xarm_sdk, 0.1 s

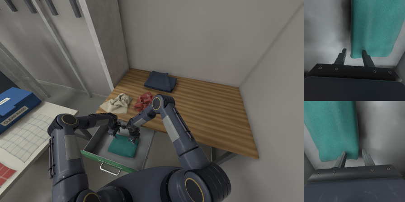R 453 36 699, -6 3 -100, 86 -50 -6, 48. L 534 179 698, -6 4 -100, -87 50 7, 47. Base. Head -12 48. Camera 52 -15 1601, 65 -14 -74, -21 -98 0
right.set_servo_cartesian([452.9, 36.2, 699.2, -176.3, -0.1, 60.0])
right.set_gripper_position(369)
left.set_servo_cartesian([534.2, 178.8, 698.0, 176.1, 0.1, -119.9])
left.set_gripper_position(366)
base.move(0.0, 0.0, 0.0)
head.move(-12.0, 48.0)

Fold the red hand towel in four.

right.set_servo_cartesian([454.0, 36.1, 705.4, -177.3, 0.2, 60.0])
right.set_gripper_position(406)
left.set_servo_cartesian([535.1, 177.9, 703.7, 177.2, -0.2, -119.8])
left.set_gripper_position(392)
base.move(0.0, -0.1, 0.0)
head.move(-12.1, 48.1)
